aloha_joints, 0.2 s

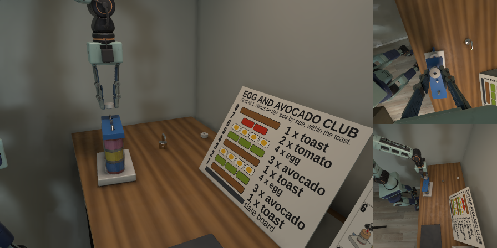R joints 24 9 7 117 -1 55 -85, 402 -118 217, -1 1 -100, 93 -37 -1, 30. Torso joints 405. Base. Camera -56 -887 452, 68 65 -34, 69 -73 1
[0.416, 0.149, 0.117, 2.039, -0.018, 0.963, -1.477, 0.22, 0.405, 0.000, 0.000, 0.000]

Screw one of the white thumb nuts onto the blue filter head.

[0.415, 0.168, 0.116, 2.061, -0.021, 0.919, -1.475, 0.13, 0.405, 0.000, 0.000, 0.000]
